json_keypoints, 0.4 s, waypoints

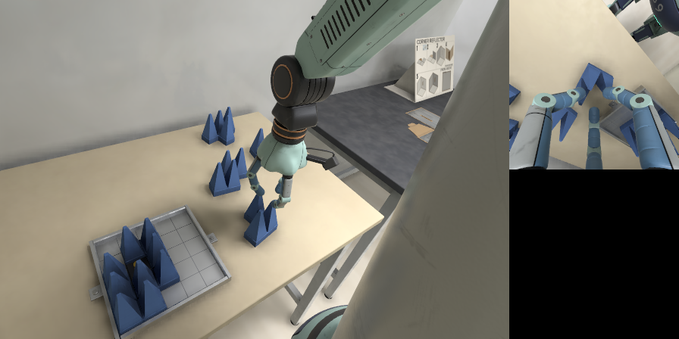R 286 34 132, 0 1 -100, -40 92 1, 31, tips 0 -23 146, 20 12 147, -20 12 147. Base. Camera -44 269 538, 66 -37 -65, -38 -91 13
{"arm": {"points": [285.9, 32.4, 251.6, 296.0, 10.4, 131.4, 276.0, 56.9, 131.8], "thumb": [0.0, -23.2, 146.4], "index": [20.0, 11.9, 146.9], "middle": [-20.2, 11.8, 146.6]}, "base": [0.0, 0.0, 0.000]}

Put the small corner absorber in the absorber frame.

{"arm": {"points": [285.1, 26.5, 246.5, 295.6, 3.5, 126.6, 275.7, 49.4, 126.5], "thumb": [0.0, -22.3, 146.2], "index": [19.6, 11.6, 146.1], "middle": [-20.1, 12.0, 145.7]}, "base": [0.5, -0.2, 0.001]}
